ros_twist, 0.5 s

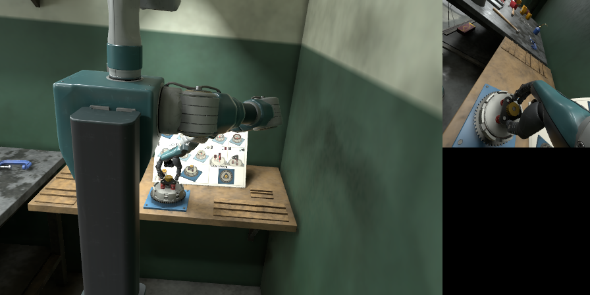R 518 -51 104, 1 -2 -100, 21 98 -2, 43, tips 15 17 124, 24 76 125, 6 76 125, -10 40 66, -21 39 59. Base. Camera -720 -205 757, 92 -3 -38, 0 -100 9

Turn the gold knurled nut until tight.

twist: {linear: {x: -0.001, y: 0.002, z: 0.000}, angular: {x: 0.00, y: 0.03, z: 1.76}}
gripper: {position: 0.044}
thumb: {thumb_x: 0.000, thumb_y: 0.000, thumb_z: 0.000}
index: {index_x: 0.000, index_y: 0.000, index_z: 0.000}
middle: {middle_x: 0.000, middle_y: 0.000, middle_z: 0.000}
ring: {ring_x: 0.000, ring_y: 0.000, ring_z: 0.000}
little: {little_x: 0.000, little_y: 0.000, little_z: 0.000}
cmd_vel: {linear: {x: 0.000, y: 0.000}, angular: {z: 0.000}}
